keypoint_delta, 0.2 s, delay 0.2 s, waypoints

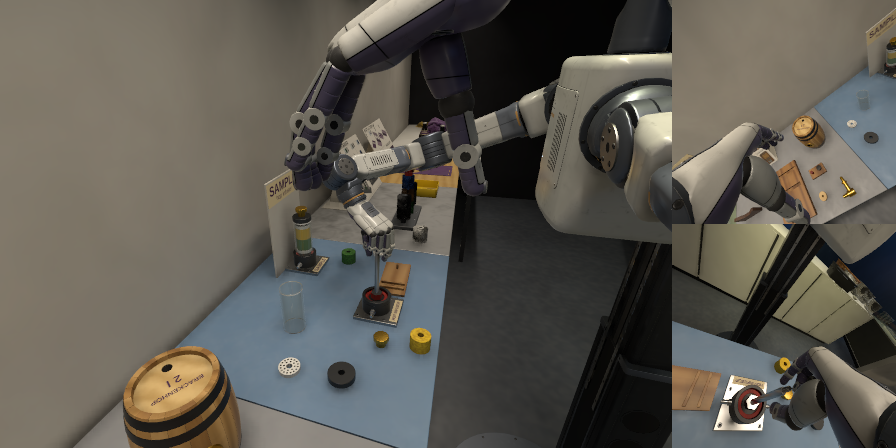R 87 434 753, -1 100 -1, 77 0 -64, 16, tips 15 25 125, 15 68 125, 6 43 74, -10 40 66, -21 39 59. L 39 77 253, 0 100 0, 94 0 -34, 96, tips 15 12 123, 21 -106 124, 4 -106 125, -13 -107 122, -28 -104 102. Base. Camera 608, -1 42 91, 100 4 0

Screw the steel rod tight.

R500500501495500500506500500t500500500i500500500m500500500r500500500l500500500 L501500500499499501499499501 B500500500
